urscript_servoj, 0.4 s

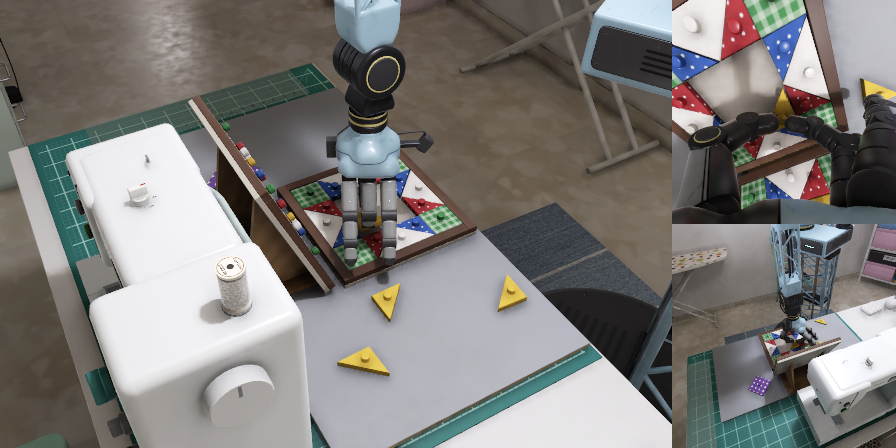R joints -29 60 4 123 -30 -2 -63, 445 279 63, -5 7 -100, -56 83 8, 6, tips 0 -18 158, 30 108 169, 0 11 160, -30 109 169. Torso joints 671. Camera 7 1019 863, 41 -60 -69, -84 -55 -2
servoj([-0.5109, 1.0415, 0.0713, 2.1438, -0.5163, -0.0420, -1.0990])
rq_move(246)
set_thumb([0.000, -0.018, 0.158])
set_index([0.030, 0.108, 0.169])
set_middle([0.000, 0.011, 0.160])
set_ring([-0.030, 0.109, 0.169])
set_torso([0.671])

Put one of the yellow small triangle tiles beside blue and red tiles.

servoj([-0.5142, 1.0460, 0.0666, 2.1424, -0.5159, -0.0484, -1.0988])
rq_move(255)
set_thumb([0.000, -0.016, 0.157])
set_index([0.030, 0.108, 0.170])
set_middle([0.000, 0.008, 0.158])
set_ring([-0.030, 0.108, 0.169])
